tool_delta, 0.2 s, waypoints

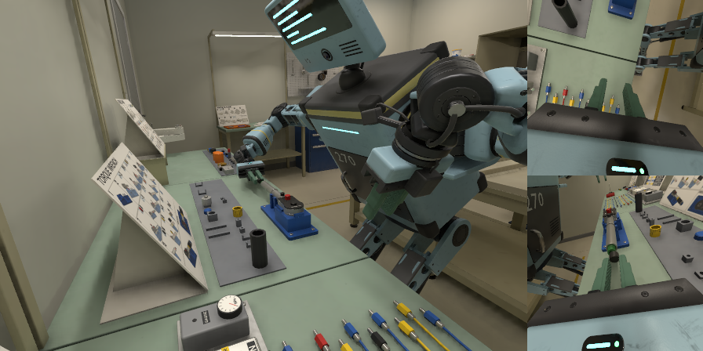R -39 312 990, 33 22 -92, -94 0 -33, 16. L 186 195 419, -16 89 44, 94 0 34, 30. Base. Camera 368, -2 28 96, 100 6 0

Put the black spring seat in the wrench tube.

R498496506500500500498 L500500500 B500500500
